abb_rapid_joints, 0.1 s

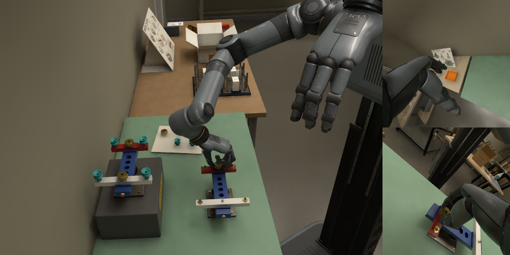R joints 46 48 -55 87 100 -98 -111, 481 -193 110, -1 0 -100, -90 43 1, 20, tips 16 27 123, 25 64 124, 6 64 124, -13 40 64. L joints 112 79 -77 90 -93 90 -129, 575 218 588, 0 0 -100, -95 -31 0, 96, tips 17 13 122, 29 -106 123, 6 -107 125, -18 -107 121. Torso joints 815. Base. Camera 982 519 875, -40 -71 -58, -85 52 -4
T_ROB_R: MoveAbsJ [45.8,48.0,-54.9,87.1,99.9,-97.5,-111.3], vmax, fine, tool0;
T_ROB_R: g_MoveTo 20.2;
T_ROB_R: Set_thumb [15.9,26.9,123.3];
T_ROB_R: Set_index [25.0,63.8,124.3];
T_ROB_R: Set_middle [5.6,63.6,123.6];
T_ROB_R: Set_ring [-13.2,40.1,63.7];
T_ROB_L: MoveAbsJ [111.9,79.1,-76.6,89.6,-93.4,90.3,-128.7], vmax, fine, tool0;
T_ROB_L: g_MoveTo 96.0;
T_ROB_L: Set_thumb [16.9,12.6,122.0];
T_ROB_L: Set_index [29.1,-106.0,123.5];
T_ROB_L: Set_middle [5.6,-106.9,124.6];
T_ROB_L: Set_ring [-18.0,-107.0,121.0];
Set_torso [814.9];
Set_base [0.0,0.0,0.0];

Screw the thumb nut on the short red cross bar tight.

T_ROB_R: MoveAbsJ [39.4,54.3,-49.9,93.3,102.8,-83.8,-91.7], vmax, fine, tool0;
T_ROB_R: g_MoveTo 5.0;
T_ROB_R: Set_thumb [19.0,45.6,118.4];
T_ROB_R: Set_index [24.0,54.7,122.5];
T_ROB_R: Set_middle [5.6,56.6,121.6];
T_ROB_R: Set_ring [-13.2,40.2,61.4];
T_ROB_L: MoveAbsJ [111.9,79.2,-76.6,89.7,-93.4,90.3,-128.7], vmax, fine, tool0;
Set_base [0.0,-0.1,0.0];
